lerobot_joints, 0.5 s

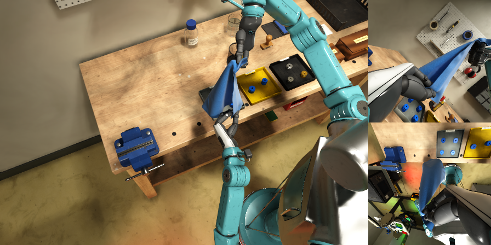R joints 115 50 -63 73 -37 103 -36, 464 -193 1315, -7 100 0, -17 -1 -99, 0, tips 11 42 124, 22 48 125, 2 51 126. L joints 52 15 -55 121 -154 38 -67, 430 -142 1120, -17 -99 0, -99 17 0, 0, tips 13 -42 125, 22 -48 125, 5 -51 125. Torso joints 267. Camera 406 324 1919, 19 -41 -89, -93 -37 -3
{"right_j1.pos": 115.4, "right_j2.pos": 49.8, "right_j3.pos": -62.7, "right_j4.pos": 73.4, "right_j5.pos": -37.1, "right_j6.pos": 103.4, "right_j7.pos": -36.4, "right_grip.pos": 0, "right_thumb_x.pos": 11.2, "right_thumb_y.pos": 41.8, "right_thumb_z.pos": 123.5, "right_index_x.pos": 21.6, "right_index_y.pos": 47.6, "right_index_z.pos": 124.8, "right_middle_x.pos": 1.7, "right_middle_y.pos": 51.0, "right_middle_z.pos": 126.3, "left_j1.pos": 52.4, "left_j2.pos": 15.3, "left_j3.pos": -54.5, "left_j4.pos": 120.8, "left_j5.pos": -153.6, "left_j6.pos": 37.6, "left_j7.pos": -67.3, "left_grip.pos": 0, "left_thumb_x.pos": 12.9, "left_thumb_y.pos": -41.8, "left_thumb_z.pos": 124.6, "left_index_x.pos": 21.7, "left_index_y.pos": -48.5, "left_index_z.pos": 125.0, "left_middle_x.pos": 5.2, "left_middle_y.pos": -50.5, "left_middle_z.pos": 125.2, "t1.pos": 267.1}

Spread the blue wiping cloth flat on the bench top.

{"right_j1.pos": 115.4, "right_j2.pos": 49.8, "right_j3.pos": -62.7, "right_j4.pos": 73.4, "right_j5.pos": -37.1, "right_j6.pos": 103.4, "right_j7.pos": -36.4, "right_grip.pos": 0, "right_thumb_x.pos": 20.6, "right_thumb_y.pos": 76.7, "right_thumb_z.pos": 104.3, "right_index_x.pos": 17.6, "right_index_y.pos": 23.3, "right_index_z.pos": 111.3, "right_middle_x.pos": 5.0, "right_middle_y.pos": 36.1, "right_middle_z.pos": 117.7, "left_j1.pos": 52.4, "left_j2.pos": 15.3, "left_j3.pos": -54.5, "left_j4.pos": 120.8, "left_j5.pos": -153.7, "left_j6.pos": 37.6, "left_j7.pos": -67.3, "left_grip.pos": 0, "left_thumb_x.pos": 20.4, "left_thumb_y.pos": -79.7, "left_thumb_z.pos": 103.6, "left_index_x.pos": 17.6, "left_index_y.pos": -23.9, "left_index_z.pos": 110.8, "left_middle_x.pos": 5.0, "left_middle_y.pos": -37.7, "left_middle_z.pos": 117.7, "t1.pos": 267.1}
